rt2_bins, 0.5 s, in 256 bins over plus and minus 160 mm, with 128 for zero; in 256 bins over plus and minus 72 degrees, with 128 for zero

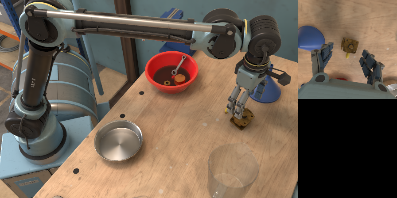R 521 720 968, 0 0 -100, 53 -85 0, 93. Camera 1053 351 1701, -65 9 -76, 22 97 -7

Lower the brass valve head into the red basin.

0 134 125 89 128 128 127 58
